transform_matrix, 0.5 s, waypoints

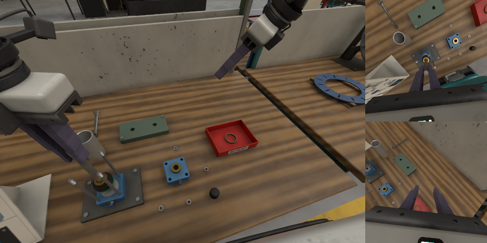R 539 -226 259, 35 35 -87, 70 -71 0, 50. L 336 159 233, 0 0 -100, -26 -97 0, 15. Base. Camera 148 -16 494, 66 -14 -74, -20 -98 0
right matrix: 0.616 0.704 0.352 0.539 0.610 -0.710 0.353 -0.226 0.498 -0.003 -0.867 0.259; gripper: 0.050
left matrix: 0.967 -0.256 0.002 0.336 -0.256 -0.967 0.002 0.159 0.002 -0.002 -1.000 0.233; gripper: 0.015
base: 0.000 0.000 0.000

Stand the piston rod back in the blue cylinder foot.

right matrix: 0.616 0.704 0.352 0.539 0.610 -0.710 0.353 -0.226 0.499 -0.003 -0.867 0.259
left matrix: 0.967 -0.256 0.002 0.336 -0.256 -0.967 0.002 0.160 0.002 -0.002 -1.000 0.226; gripper: 0.000
